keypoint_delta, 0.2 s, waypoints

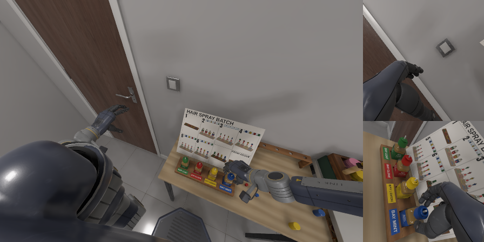R 243 624 197, 1 100 0, -47 0 88, 38, tips 14 20 124, 24 73 126, 6 74 125, -10 40 64, -21 39 59. L -287 440 404, 27 71 66, -27 71 -65, 96, tips 15 12 123, 21 -106 124, 4 -106 125, -13 -107 122, -28 -104 102. Base. Camera 733, 0 74 67, 100 0 0

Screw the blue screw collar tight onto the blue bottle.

R502499501520501516472501486t500500500i500499500m501500500r500500502l500500501 L500500501 B500500500
